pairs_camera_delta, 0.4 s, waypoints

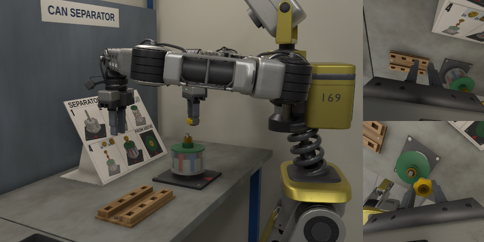R 40 -3 1260, 0 98 19, -28 -18 94, 39. L -188 27 1091, 0 98 19, 48 -17 86, 24. Base. Camera 1248, 0 -98 -19

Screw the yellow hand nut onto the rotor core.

R: position x=-17 y=+17 z=-34 rotation rx=-0.3 ry=-9.7 rz=-2.0 grip=-10 | L: position x=+0 y=+0 z=+0 | base forward=+0 left=+0 turn_left=+0.0
